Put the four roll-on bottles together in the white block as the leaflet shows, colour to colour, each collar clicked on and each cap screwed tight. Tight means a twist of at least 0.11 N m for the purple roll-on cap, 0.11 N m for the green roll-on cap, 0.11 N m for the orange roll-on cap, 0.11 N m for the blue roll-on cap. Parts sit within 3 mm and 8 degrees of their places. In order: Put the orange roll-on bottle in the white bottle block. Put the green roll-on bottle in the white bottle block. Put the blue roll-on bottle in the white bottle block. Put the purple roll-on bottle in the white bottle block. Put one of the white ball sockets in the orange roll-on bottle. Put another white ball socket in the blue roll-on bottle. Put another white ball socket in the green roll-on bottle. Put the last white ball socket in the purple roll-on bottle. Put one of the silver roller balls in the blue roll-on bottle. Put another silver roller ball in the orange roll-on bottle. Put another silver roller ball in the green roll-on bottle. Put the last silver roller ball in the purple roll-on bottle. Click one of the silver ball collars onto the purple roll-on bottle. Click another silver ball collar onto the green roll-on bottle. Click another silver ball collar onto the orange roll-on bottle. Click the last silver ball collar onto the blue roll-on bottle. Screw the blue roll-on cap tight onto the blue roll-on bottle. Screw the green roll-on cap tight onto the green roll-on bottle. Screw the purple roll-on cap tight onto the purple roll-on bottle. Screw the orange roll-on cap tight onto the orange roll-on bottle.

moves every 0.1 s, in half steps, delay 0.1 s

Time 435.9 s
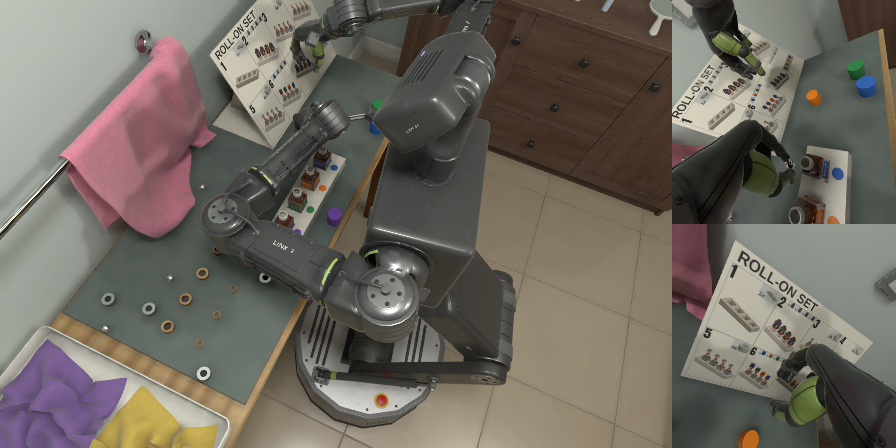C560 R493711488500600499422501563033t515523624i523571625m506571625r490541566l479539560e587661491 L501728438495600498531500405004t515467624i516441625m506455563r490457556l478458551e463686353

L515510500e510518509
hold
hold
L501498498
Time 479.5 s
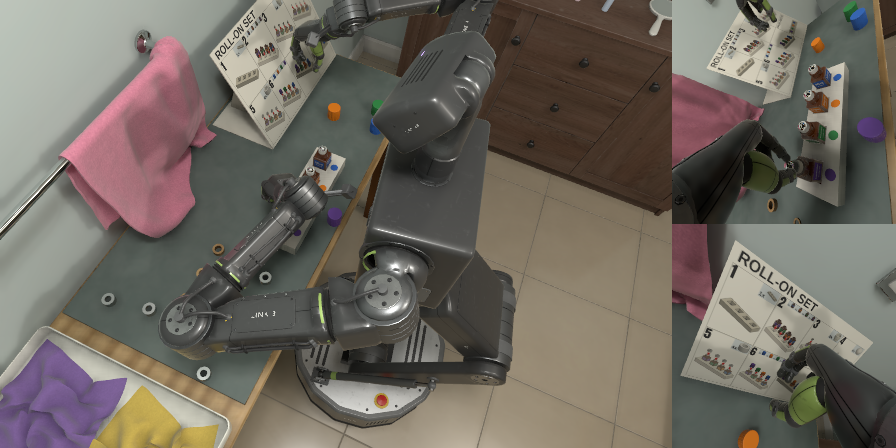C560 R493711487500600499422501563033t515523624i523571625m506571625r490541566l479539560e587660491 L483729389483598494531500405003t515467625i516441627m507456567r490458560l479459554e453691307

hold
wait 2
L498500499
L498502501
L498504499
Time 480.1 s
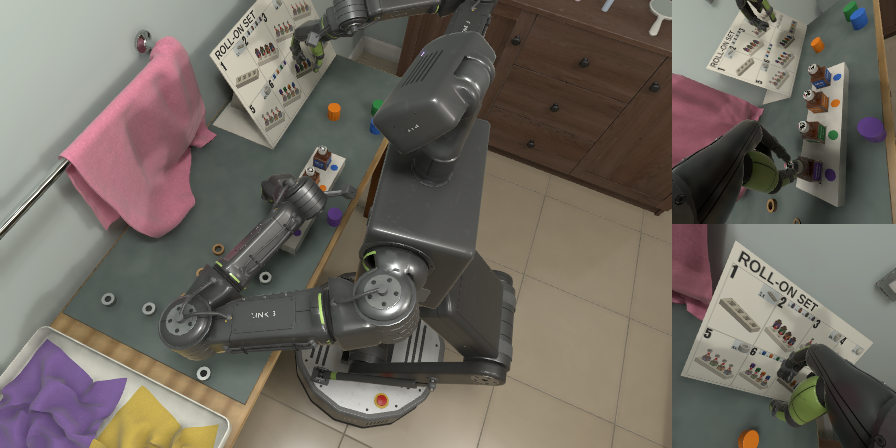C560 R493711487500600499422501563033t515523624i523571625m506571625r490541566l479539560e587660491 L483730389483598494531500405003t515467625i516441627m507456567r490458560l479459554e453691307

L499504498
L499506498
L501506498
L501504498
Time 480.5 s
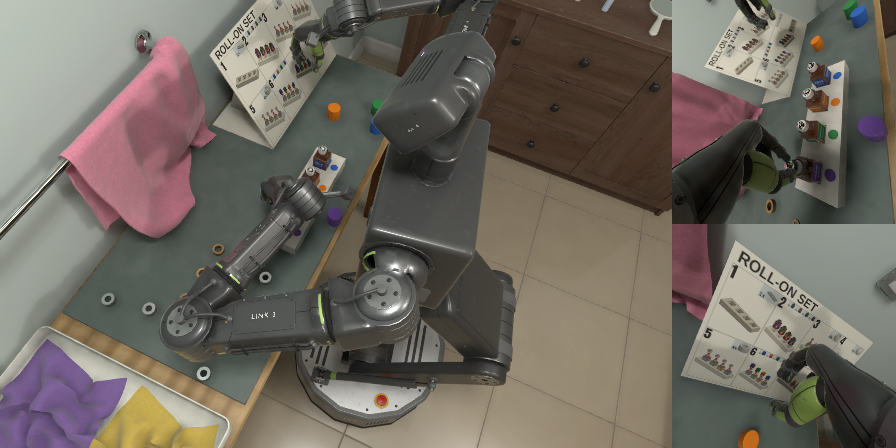C560 R493711487500600499422501563033t515523624i523571625m506571625r490541566l479539560e587660491 L482731389483598494531500405003t515467625i516441627m507456567r490458560l479459554e453692307

L501502498
L501502498
hold
hold
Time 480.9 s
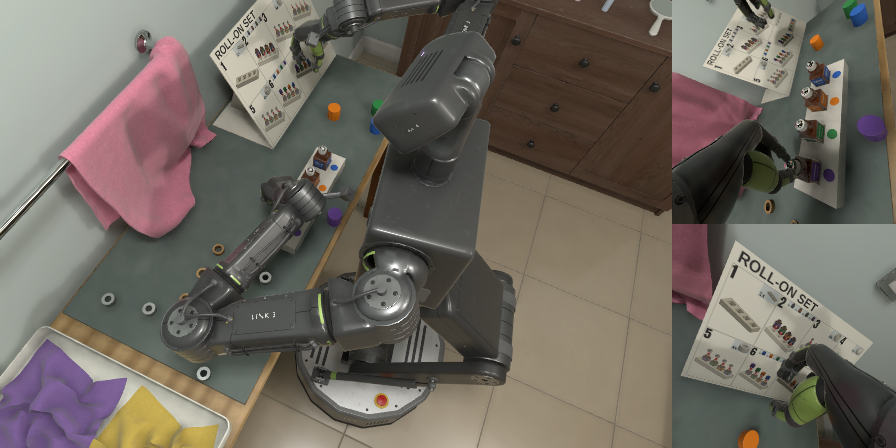C560 R493711487500600499422501563033t515523624i523571625m506571625r490541566l479539560e587660491 L482732389483598494531500405003t515467625i516441627m507456567r490458560l479459554e453693307

hold
Lt501495499i500504499
Lt500499500i500501500
Lt500502500i500498500
Lt500504500i500496500
Lt500508499i499491498m500500502r500500501l500500501
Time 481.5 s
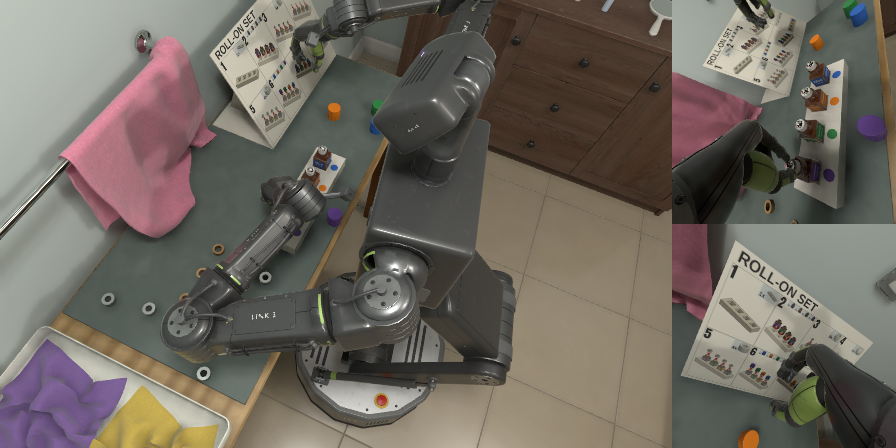C560 R493711487500600499422501563033t515523624i523571625m506571625r490541566l479539560e587660491 L482732389483598494531500405005t515468626i516439627m507456567r490458560l479459554e453693307

Lt500518499i499482498r500500502l500502503
Lt500513499i500486498m500500502r500500503
Lt500508499m500500502l501502503
Li500499500m499500505r500500502l500500502
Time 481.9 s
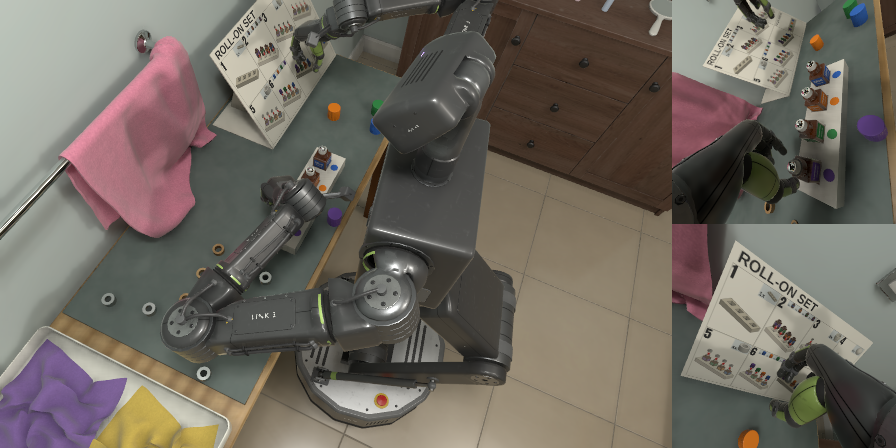C560 R493711487500600499422501563033t515523624i523571625m506571625r490541566l479539560e587660491 L482732389483598494531500405027t515482625i515425625m507456569r490458562l478461556e453693307

Lt500499500r500500502
Ll500500501
Lm500500501l500500502
Lr500501501
hold
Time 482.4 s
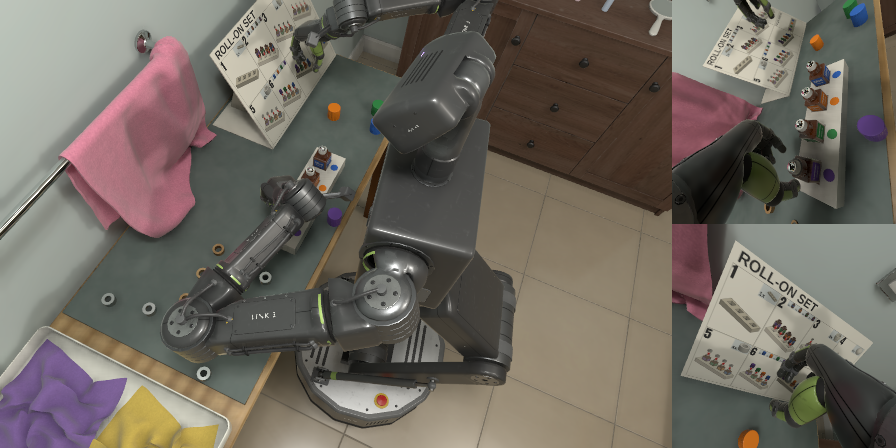C560 R493711487500600499422501563033t515523624i523571625m506571625r490541566l479539560e587660491 L482732389483598494531500405028t515482624i515423625m506457574r490458565l478461559e453693307

L501494498r500501501
L502486499r500501501
L502478499
L502474499
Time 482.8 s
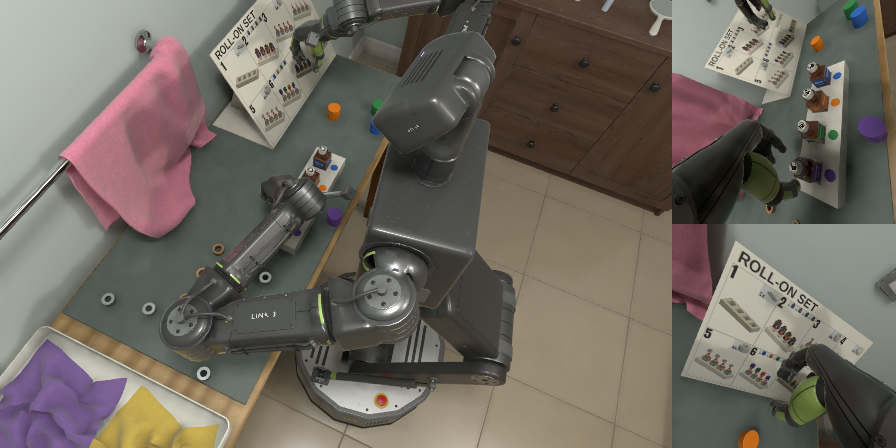C560 R493711487500600499422501563033t515523624i523571625m506571625r490541566l479539560e587660491 L483730390483598494531500405028t515482625i515423625m506457574r490460566l478461560e453692307

L501478498
L501488498
hold
hold
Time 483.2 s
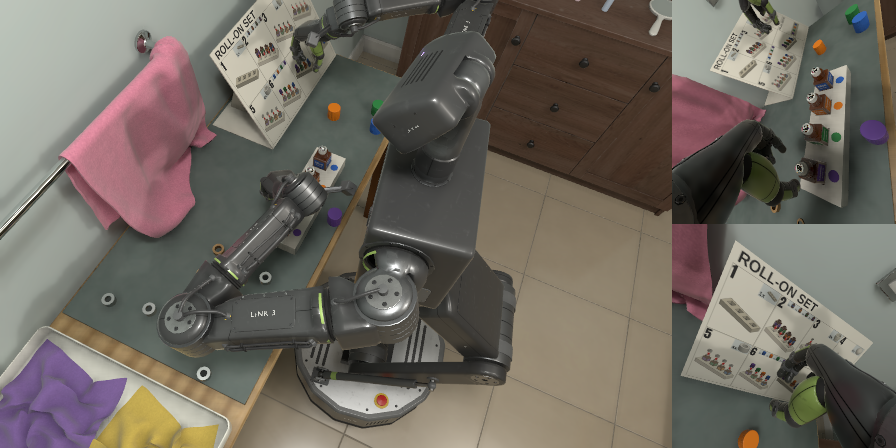C560 R493711487500600499422501563033t515523624i523571625m506571625r490541566l479539560e587660491 L483727390483598494531500405028t515482625i515423625m506457574r490460566l478461560e452690308

L498498493501502498500e499492489
L495496486501506498500
L493496478501514498500
L489494470501520496500
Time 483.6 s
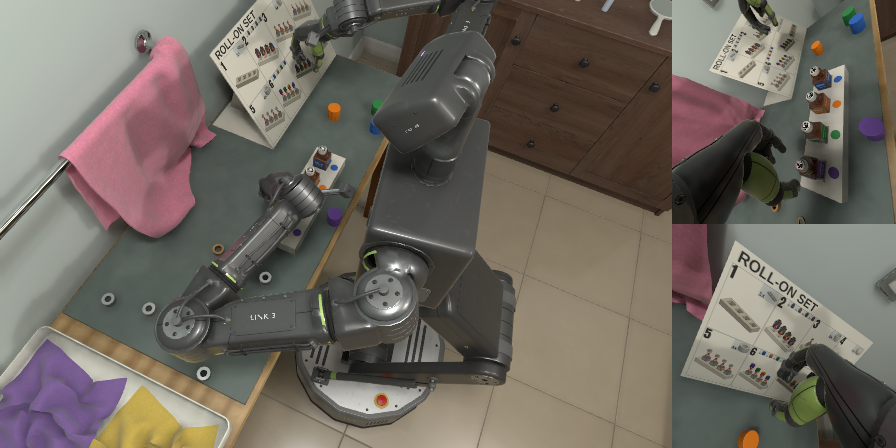C560 R493711488500600499422501563033t515523624i523571625m506571625r490541566l479539560e587660491 L482726388484599495528499404028t515482625i515423625m506457574r490460566l478461560e452689305

L488496460502526494500
L485498453502528494500
L483506448502526494500
L481514445502524494500
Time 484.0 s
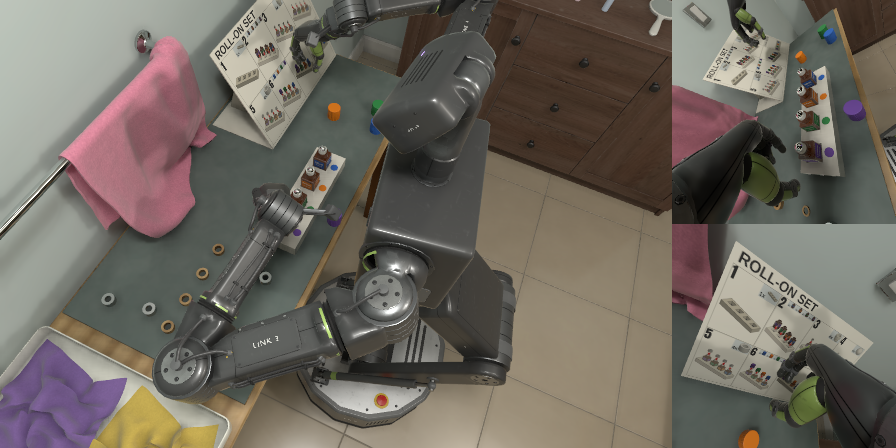C560 R493711487500600499422501563033t515523624i523571625m506571625r490541566l479539560e587660491 L479726379487599498509500400028t515482625i515423625m506457574r490460566l478461560e455687289

L484524444501522496500
L486534443499518496500
L487536445499516496500
L489536448501514498500
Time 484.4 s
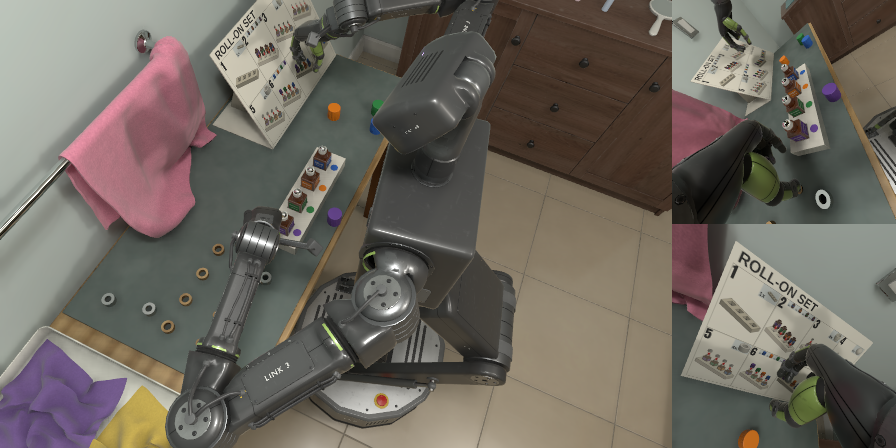C560 R493711487500600499422500563033t515523624i523571625m506571625r490541566l479539560e587660491 L476732368490600500494500400028t515482625i515423625m506457574r490460566l478461560e463687271

L489540454501512498500
L492546461501510498500
L494548474501506498500
L500546485e511508490
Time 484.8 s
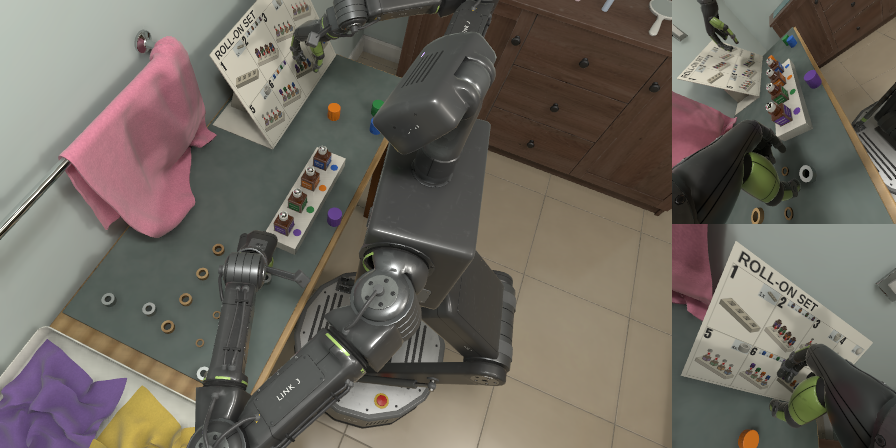C560 R493711487500600499422500563033t515523624i523571625m506571625r490541566l479539560e587660491 L474742359491600502485500401028t515482625i515423625m506457574r490460566l478461560e472688260

L500534492
L499520496
L499508498
hold
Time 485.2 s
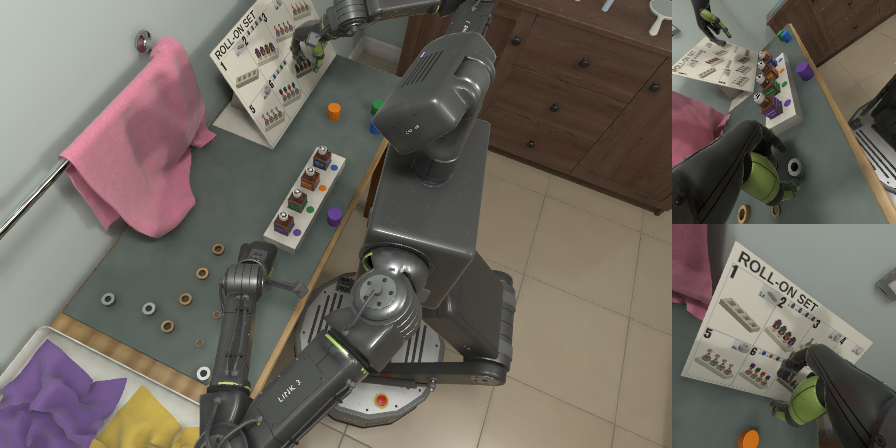C560 R493711487500600499422500563033t515523624i523571625m506571625r490541566l479539560e587660491 L474748357492600502485500401028t515482625i515423625m506457574r490460566l478461560e473689259

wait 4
L500498500
hold
hold
hold
L498502499
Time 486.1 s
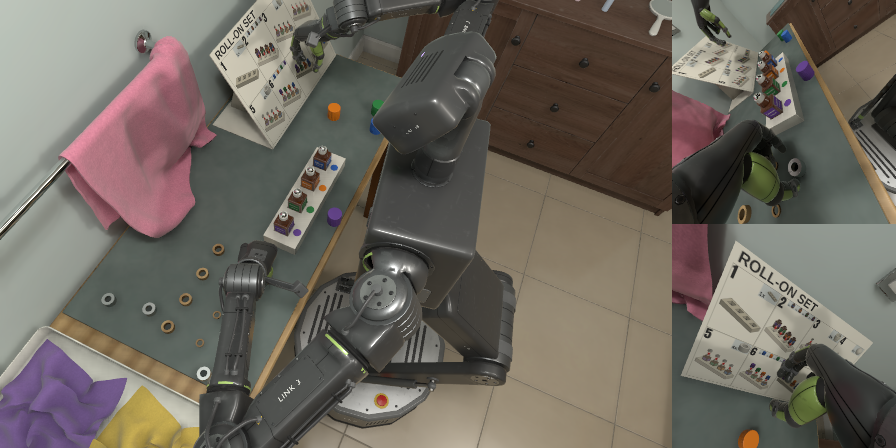C560 R493711487500600499422500563033t515523624i523571625m506571625r490541566l479539560e587660491 L473748358492600502485500401028t515482625i515423625m506457574r490460566l478461560e473689259

L500506500
L500508500
L500508500
L500510500
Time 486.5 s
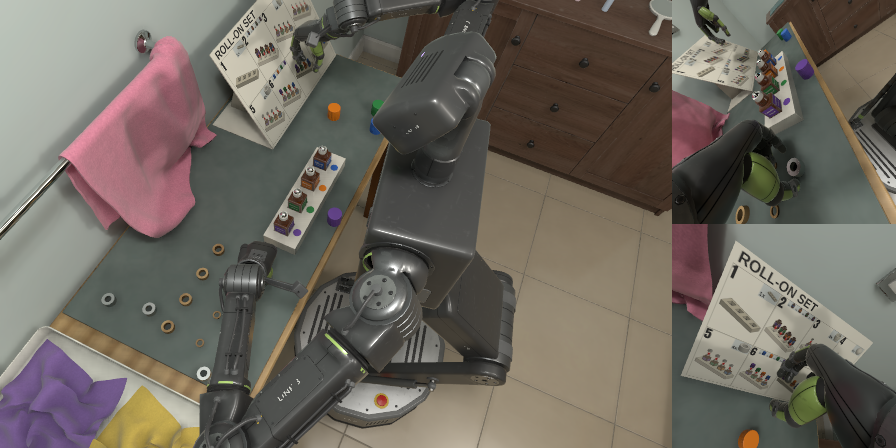C560 R493711487500600499422500563033t515523624i523571625m506571625r490541566l479539560e587660491 L473750358492600502485500401028t515482625i515423625m506457574r490460566l478461560e473690259

L500510500
L500510500
L500510500
L501510498
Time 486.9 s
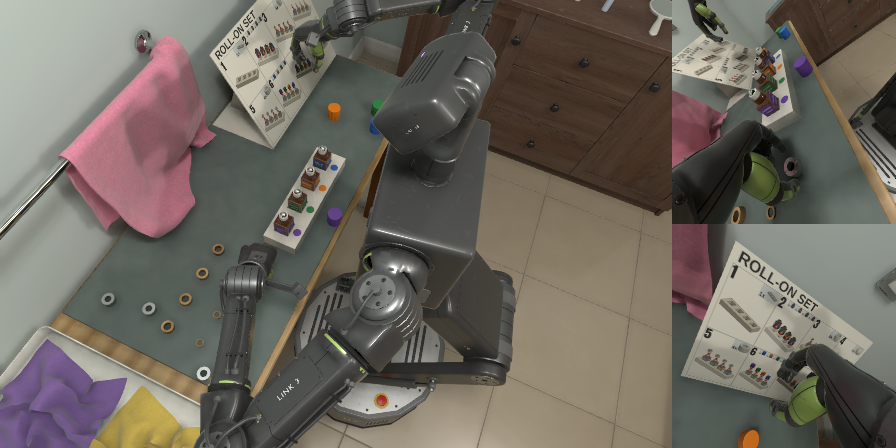C560 R493711487500600499422500563033t515523624i523571625m506571625r490541566l479539560e587660491 L473752358492600502485500401028t515482625i515423625m506457574r490460566l478461560e473691260

L499510498
L499508498
L501504498
hold
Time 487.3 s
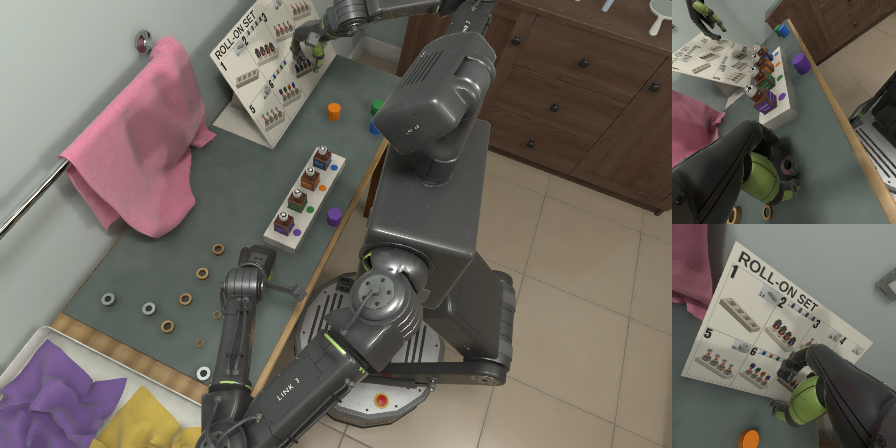C560 R493711487500600499422500563033t515523624i523571625m506571625r490541566l479539560e587660491 L473754358492600502485500401028t515482625i515423625m506457574r490460566l478461560e473692260

hold
hold
L503498497
hold
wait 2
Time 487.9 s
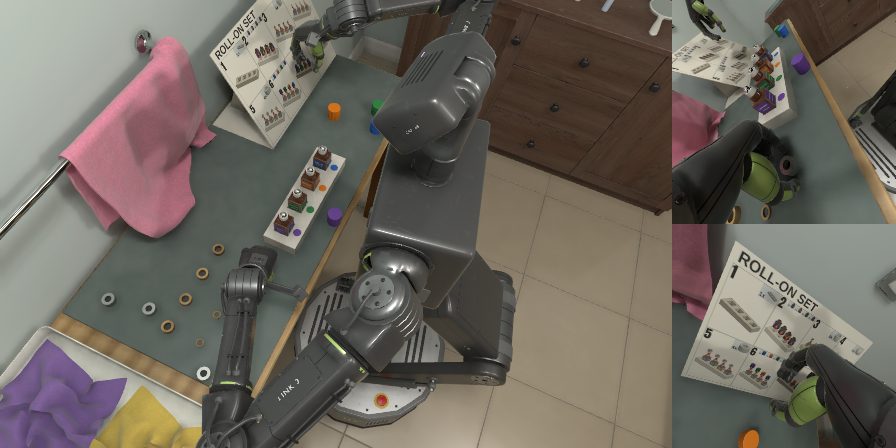C560 R493711487500600499422500563033t515523624i523571625m506571625r490541566l479539560e587660491 L473754358492600502485500401028t515482625i515423625m506457574r490460566l478461560e474692259

Lt500495500i500505500
hold
Lt500495500i500505500
Lt500496500i500505500
Lt500496500i500505500
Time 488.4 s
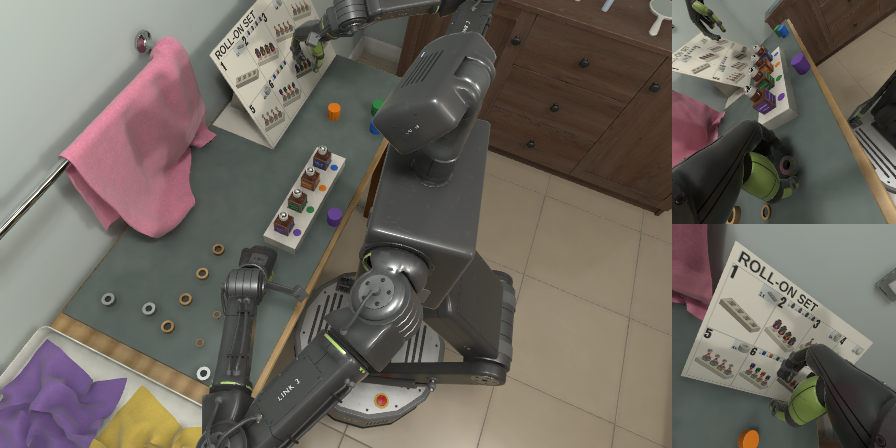C560 R493711487500600499422500563033t515523624i523571625m506571625r490541566l479539560e587660491 L473754358492600502485500401021t515478625i515428625m506457574r490460566l478461560e474692259

Lt500496500i500505500
Lt500495500i500505500
Lt500495500i500505500
Lt499500500i500503500
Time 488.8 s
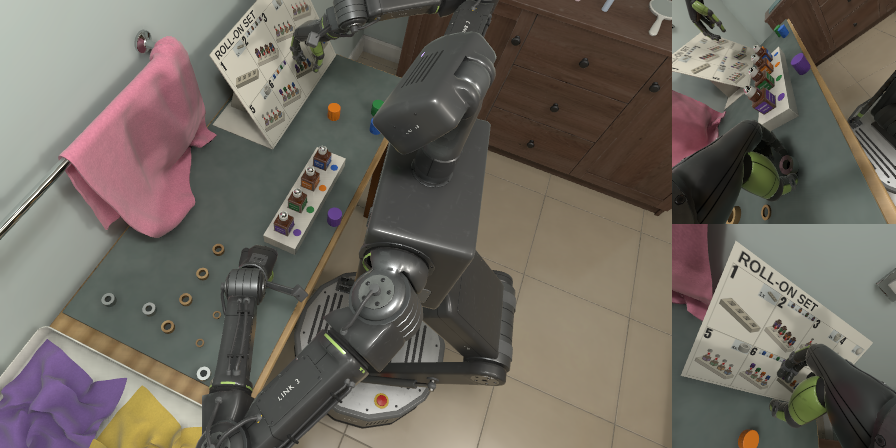C560 R493711487500600499422500563033t515523624i523571625m506571625r490541566l479539560e587660491 L473754358492600502485500401014t516474625i515433626m506457574r490460566l478461560e474692259

Lt500494498i501507498r500500499l501500499
Lt501487496i502513496m500500497r500500497l501500497
Lt501481494i502517494
Lt501483495m500500497r500500497
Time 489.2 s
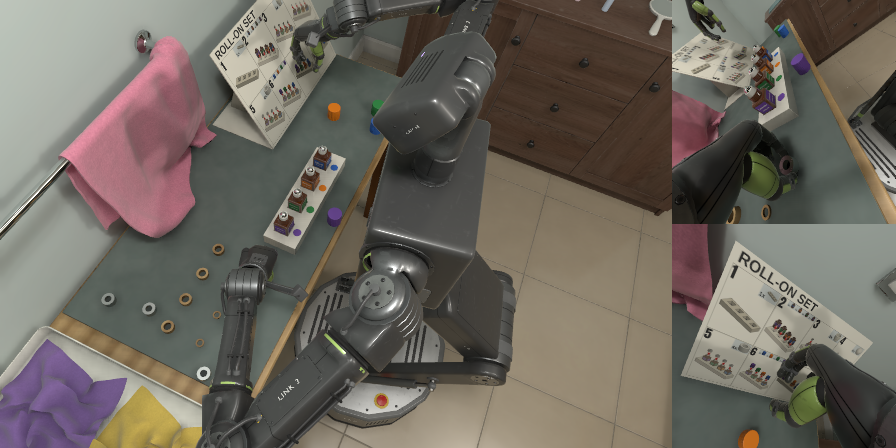C560 R493711487500600499422500563033t515523624i523571625m506571625r490541566l479539560e587660491 L473754358492600502485500401012t515473624i516435625m506457573r490460565l479461559e474692259

Lt501483495m500500497r500500497l501500497
Li503516495m500500497
Lm500500497r500500497
Lm500500497r500499497l500500498
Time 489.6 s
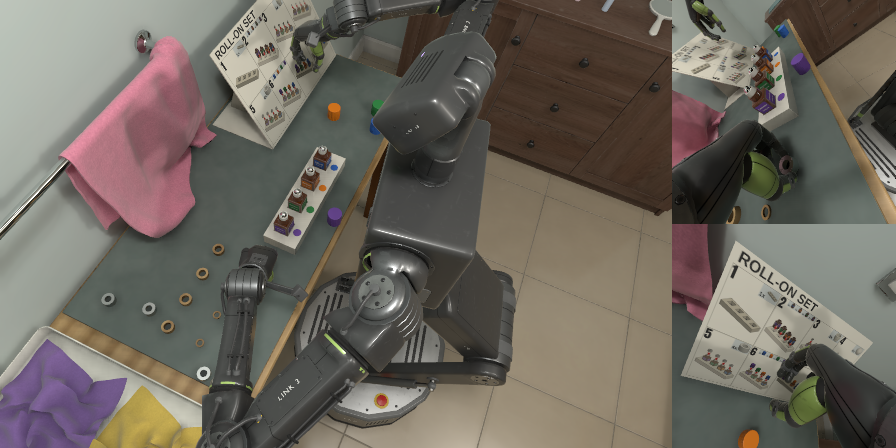C560 R493711487500600499422500563033t515523624i523571625m506571625r490541566l479539560e587660491 L473754358492600502485500401011t515472624i515435625m506456569r490460561l479461555e474692259

hold
Lm500500497r500499497l500499498
hold
Lm500500497r500499498
Lm500499498l500499499
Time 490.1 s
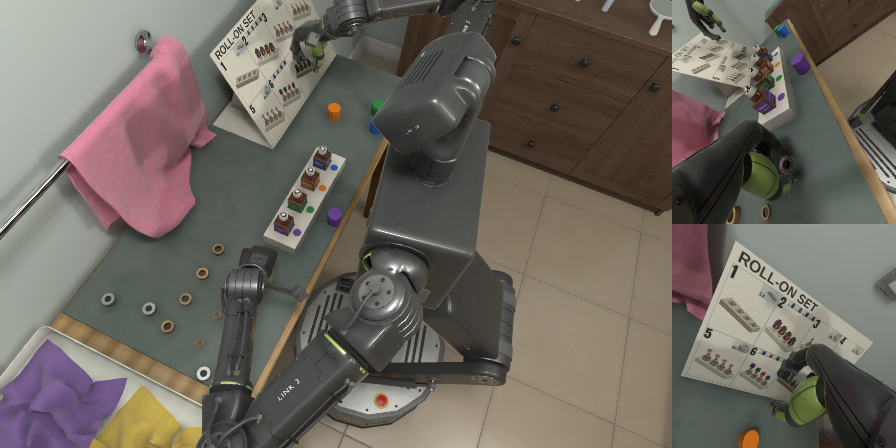C560 R493711487500600499422500563033t515523624i523571625m506571625r490541566l479539560e587660491 L473754358492600502485500401011t515472624i516435625m506456565r490459557l479460552e474692259

hold
hold
L500490500t502483495r499499499l500499499
L500482500
L499468502
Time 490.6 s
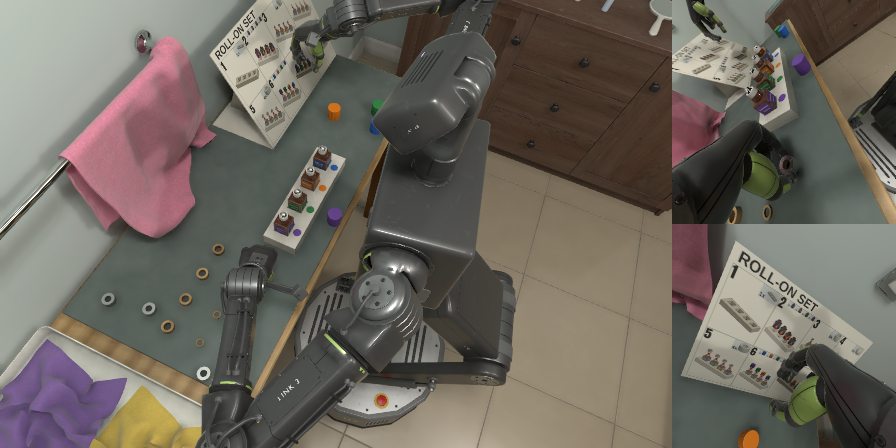C560 R493711487500600499422500563033t515523624i523571625m506571625r490541566l479539560e587660491 L473753358492600502485500401011t515472624i516435625m506455563r490458556l478459551e474692259

L499454502
L499444504
L500442506
L502440509
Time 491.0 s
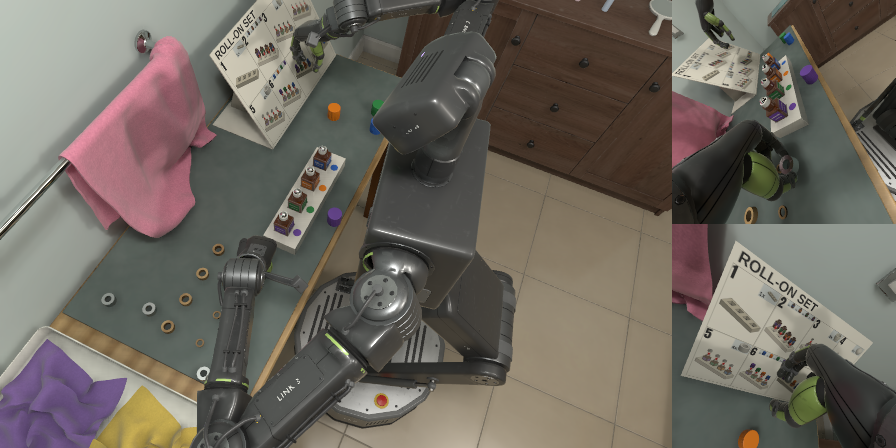C560 R493711487500600499422500563033t515523624i523571625m506571625r490541566l479539560e587660491 L473743359492600502485500401011t516472624i516435625m506455563r490458556l478458551e472689259

L505440514500496500500
L509450527500488500500
L514462541500480500500
L514472549500476500500
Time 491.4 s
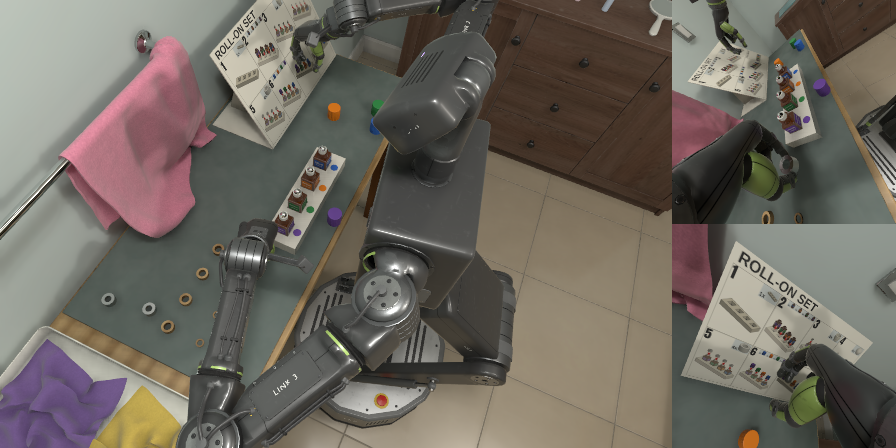C560 R493711487500600500422500563033t515523624i523571625m506571625r490541566l479539560e587660491 L475732364492600501491500400011t516472624i516435625m506455563r490458556l478458551e469685263

L515476554500476500500e455500571
L514476555500476500500
L516476558500476500500
L517484560500474500500
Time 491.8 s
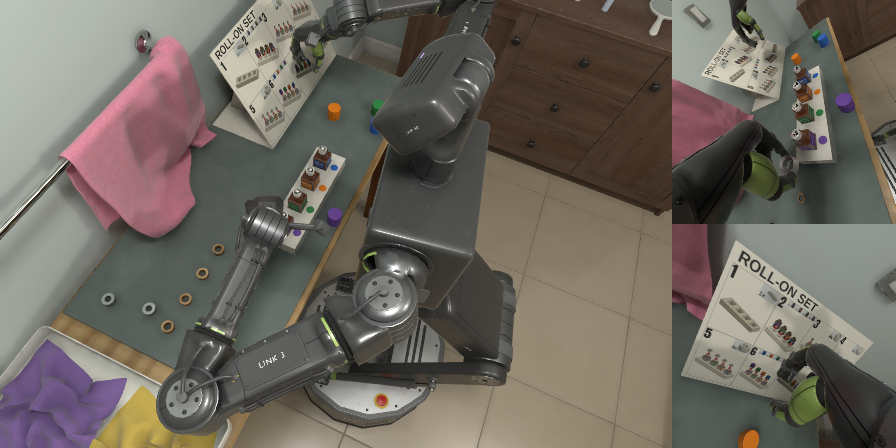C560 R493711487500600499422501563033t515523624i523571625m506571625r490541566l479539560e587661491 L478727376492600499509500400011t516472624i516435625m506455563r490458556l478458551e459685278

L520498559500476500500
L518510548502480501500
L516518533502484501500
L509520515
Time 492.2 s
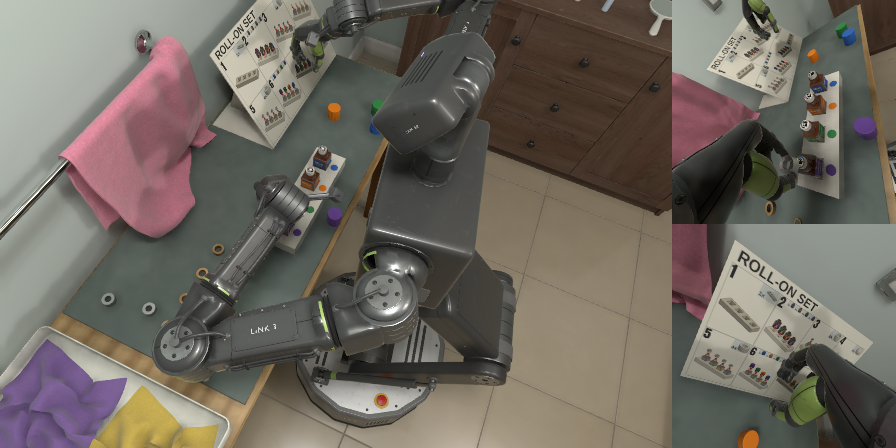C560 R493711488500600499422501563033t515523624i523571625m506571625r490541566l479539560e587661491 L482727388492600498525500403011t516472624i516435625m506455563r490458556l478458551e453688297

L503516503
L501508498
hold
hold
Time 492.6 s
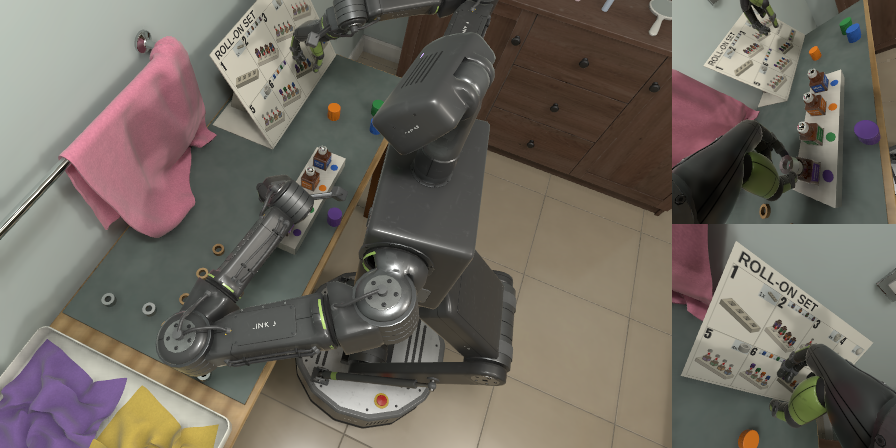C560 R493711487500600499422500563033t515523624i523571625m506571625r490541566l479539560e587661491 L482730389492600498527500404011t516472624i516435625m506455563r490458556l478458551e453691301

hold
L501500498
L501502498
L499506498
L499506498
L501506498
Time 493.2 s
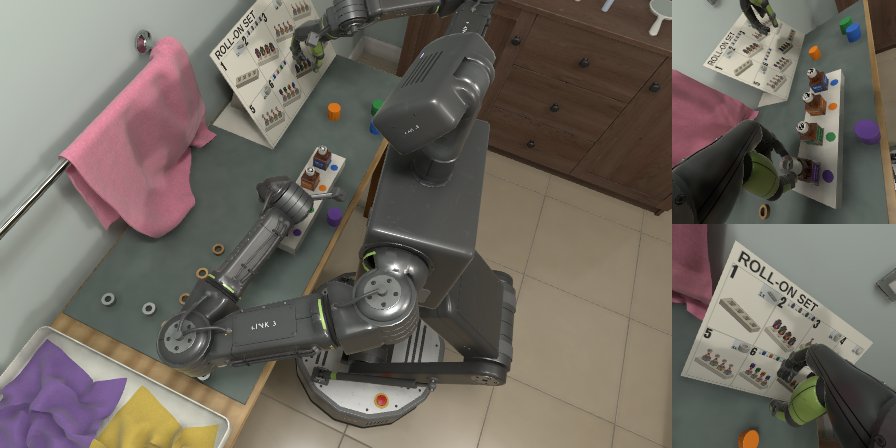C560 R493711487500600499422501563033t515523624i523571625m506571625r490541566l479539560e587661491 L482731389492600498527500404011t516472624i516435625m506455563r490458556l478458551e453691300

L501508498
L500508500
L501498498
hold
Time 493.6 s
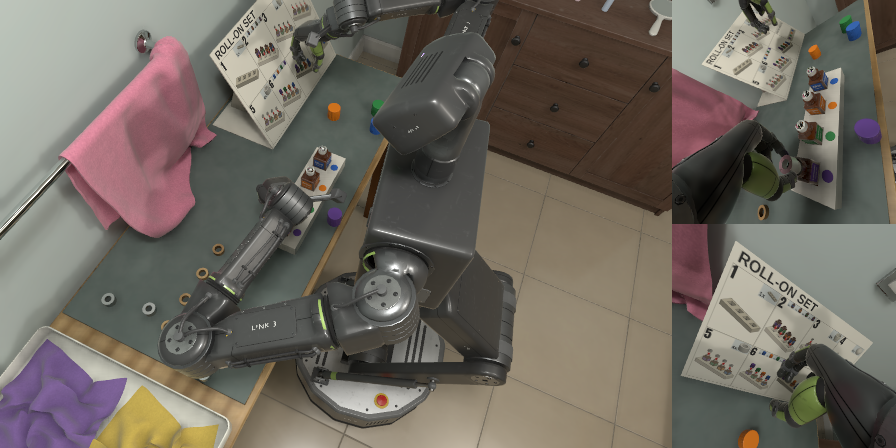C560 R493711487500600499422500563033t515523624i523571625m506571625r490541566l479539560e587661491 L482732389492600498527501404011t516472624i516435625m506455563r490458556l478458551e454692300

hold
hold
hold
hold
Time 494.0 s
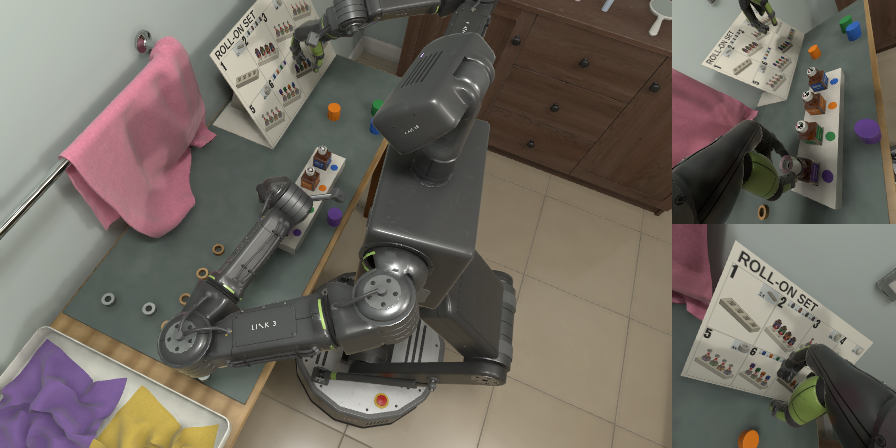C560 R493711488500600499422501563033t515523624i523571625m506571625r490541566l479539560e587661491 L482732389492600498527500404011t516472624i516435625m506455563r490458556l478458551e453692300

hold
L501498496
hold
hold
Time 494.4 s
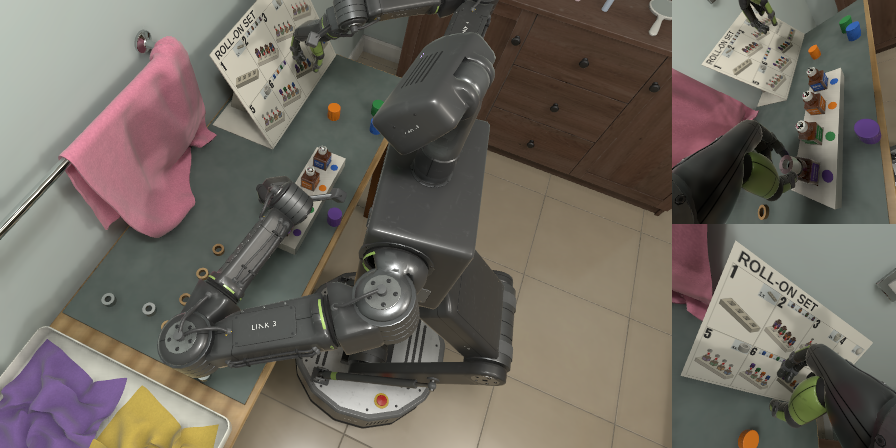C560 R493711487500600499422501563033t515523624i523571625m506571625r490541566l479539560e587661491 L482732389492600498527500404011t516472624i516435625m506455563r490458556l478458551e453692300

hold
L501502496
L501504496
L501506496
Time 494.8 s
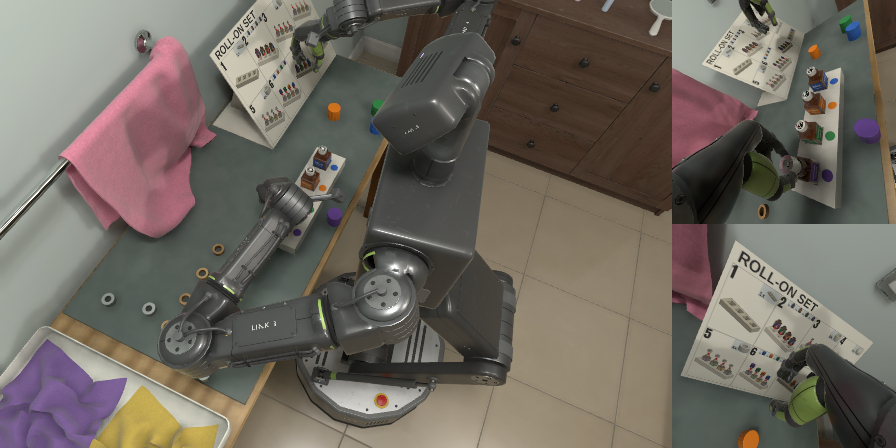C560 R493711487500600499422501563033t515523624i523571625m506571625r490541566l479539560e587661491 L482732389492600498527500404011t516471624i516435625m506455563r490458556l478458551e454692300

L501510496
L501498496
hold
hold
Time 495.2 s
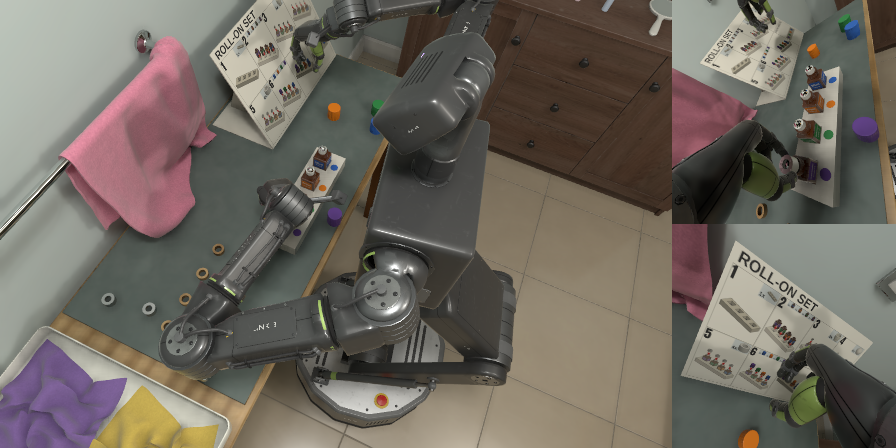C560 R493711487500600499422501563033t515523624i523571625m506571625r490541566l479539560e587661491 L482732389492600498527500404011t516471624i516435625m506455563r490458556l478458551e454693300

hold
hold
hold
hold
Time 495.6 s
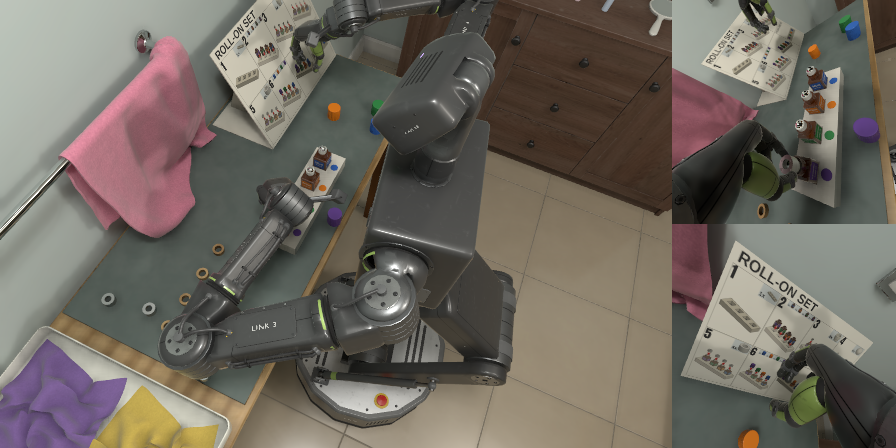C560 R493711487500600499422501563033t515523624i523571625m506571625r490541566l479539560e587661491 L482732389492600498527500404011t516471624i516435625m506455563r490458556l478458551e454692300

L501500498t503479493i503522492r500499500
L501502498t503477493i503523492
L501504498t502477492
L501506498
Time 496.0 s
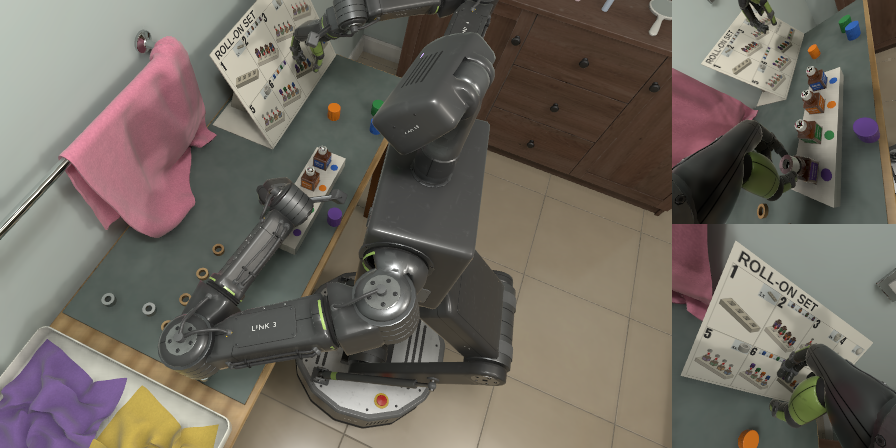C560 R493711487500600499422501563033t515523624i523571625m506571625r490541566l479539560e587661491 L482732389492600498527500404011t517471624i515435625m506455563r490457556l478458551e454693300

L501506498
L501506498
L501506498
L501506498
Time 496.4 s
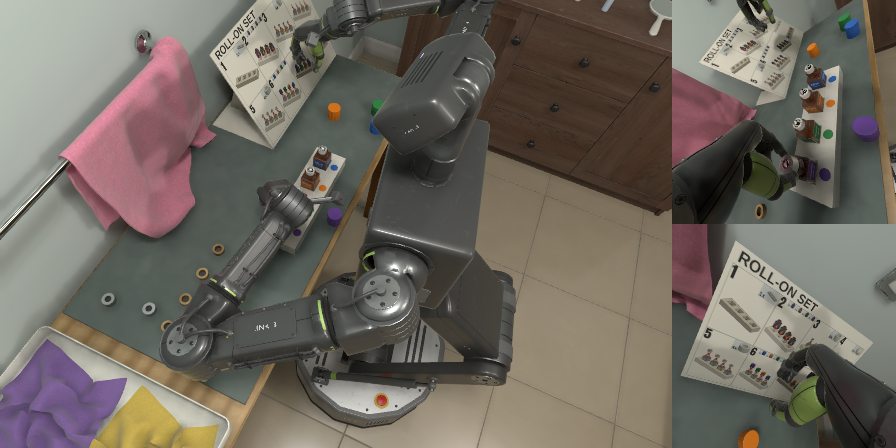C560 R493711487500600499422501563033t515523624i523571625m506571625r490541566l479539560e587661491 L482734389492600498527500404010t517471624i515435625m506455563r490457556l478458551e454694300

L501506498t500478493i504524491
L501506498
hold
L501508496
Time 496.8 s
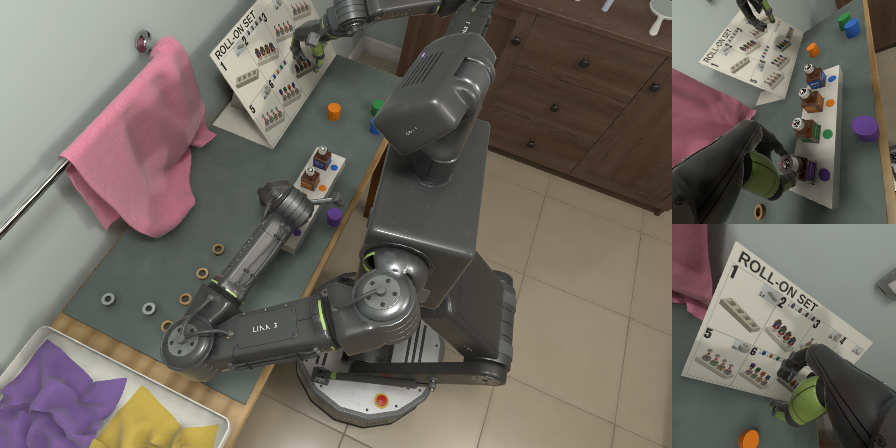C560 R493711487500600499422500563033t515523624i523571625m506571625r490541566l479539560e587661491 L482734389492600498527501404011t517471624i515435625m506455563r490457556l478458551e454694300

L499510496
hold
L501510496
L501512496498498499500
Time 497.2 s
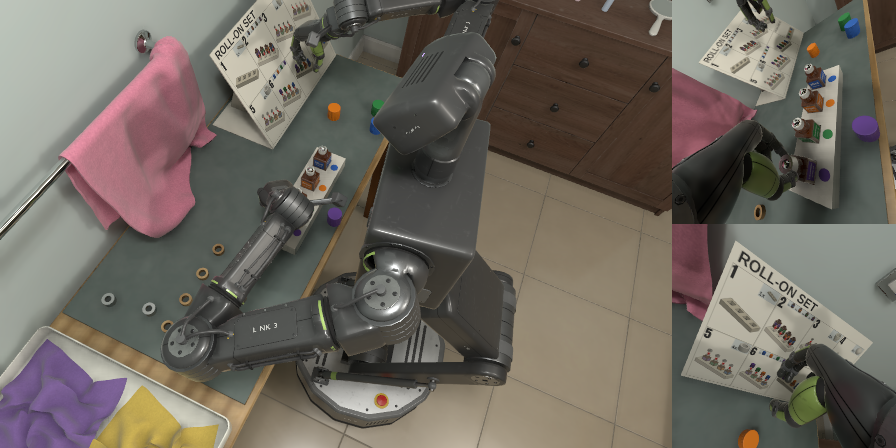C560 R493711487500600499422500563033t515523624i523571625m506571625r490541566l479539560e587661491 L482734389491600499527501404011t517471624i515436625m506455563r490457556l478458551e454694299

hold
hold
hold
hold
L499498498500500500500
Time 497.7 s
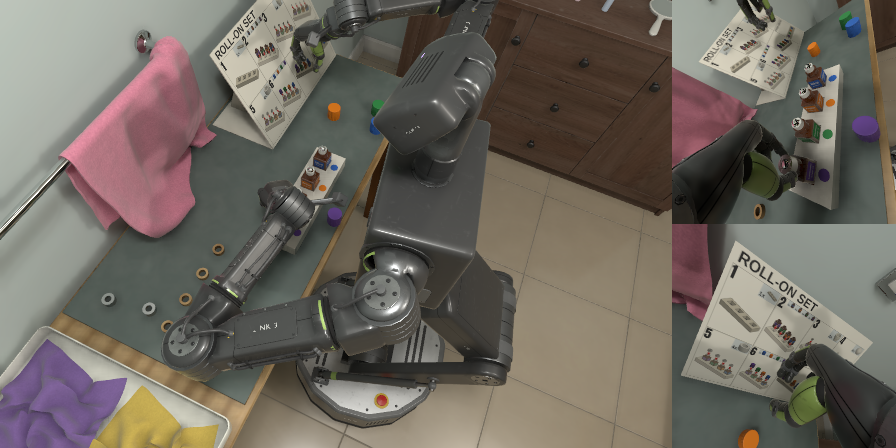C560 R493711487500600499422500563033t515523624i523571625m506571625r490541566l479539560e587661491 L482735389491600499528501404011t516471624i515436625m506455563r490457556l478458551e454695300

Lt500477492
hold
L501502498
hold
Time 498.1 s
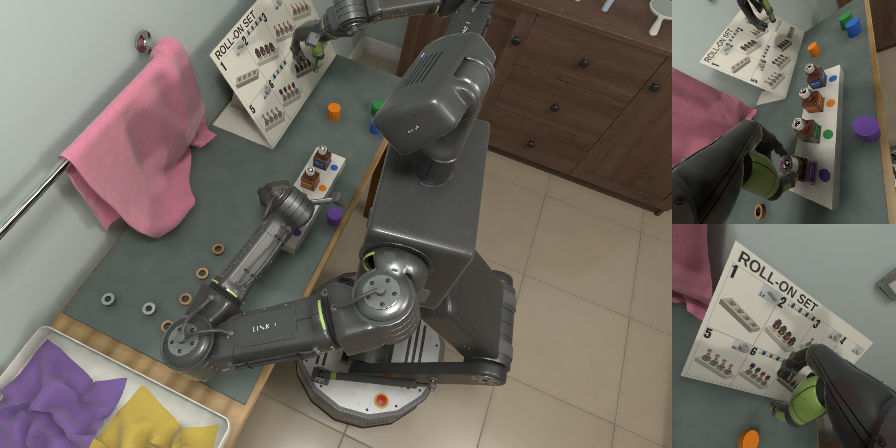C560 R493711487500600499422500563033t515523624i523571625m506571625r490541566l479539560e587661491 L482734389491600499528501404011t516471624i515436625m506455563r490457556l478458551e454694300

hold
L500498500
L500496500
L498496499
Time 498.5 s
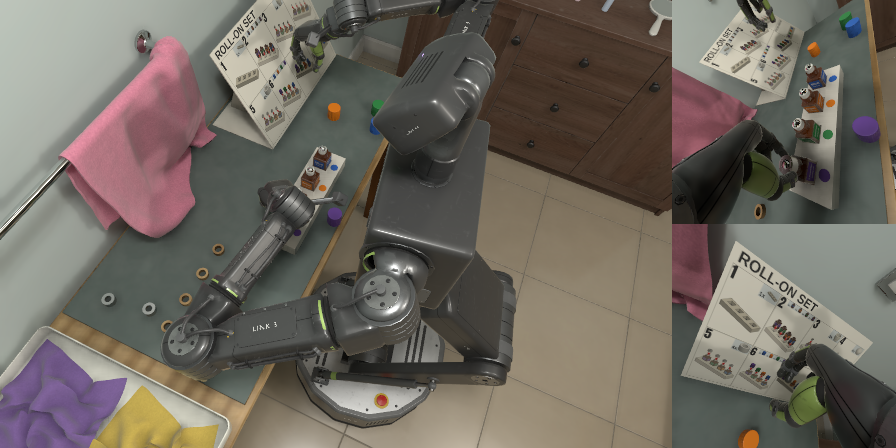C560 R493711487500600499422500563033t515523624i523571625m506571625r490541566l479539560e587661491 L482734389491600498528501404011t516471624i515436625m506455563r490457556l478458551e454694300

L499494498
hold
hold
L502496499
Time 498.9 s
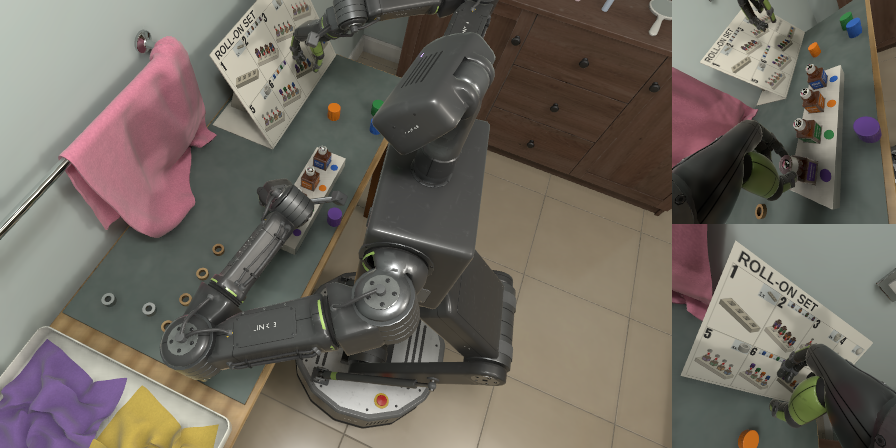C560 R493711487500600499422501563033t515523624i523571625m506571625r490541566l479539560e587661491 L482734389491600498528501404011t516471624i515436625m506455563r490457556l478458551e454694300

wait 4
L501498498
hold
L499500498
L499502498
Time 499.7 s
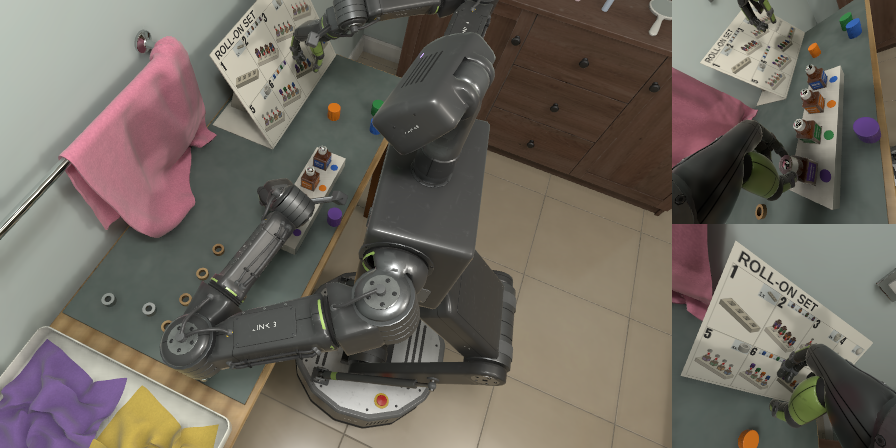C560 R493711487500600499422501563033t515523624i523571625m506571625r490541566l479539560e587661491 L482734389491600498528501404011t516471624i515436625m506455563r490457556l478458551e454694300

L501504496
hold
L502502499t499477492
L501502498
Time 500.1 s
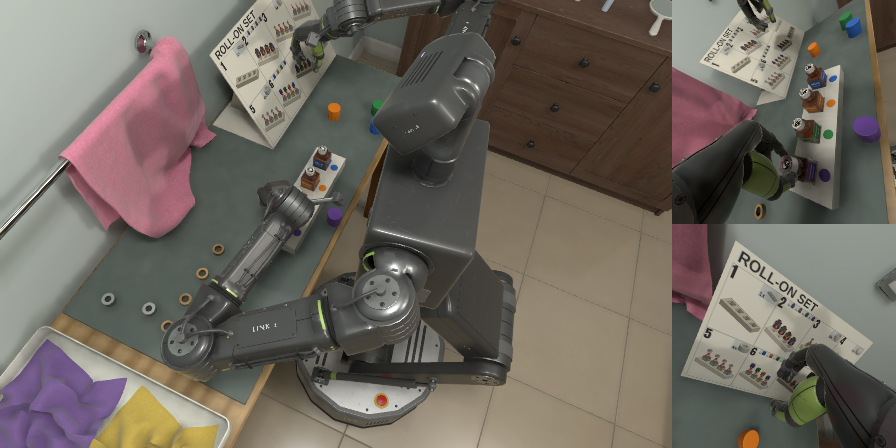C560 R493711487500600499422501563033t515523624i523571625m506571625r490541566l479539560e587661491 L482734389491600499528501404011t516471624i515436625m506455563r490457556l478458551e454694300

L501498498
hold
hold
hold
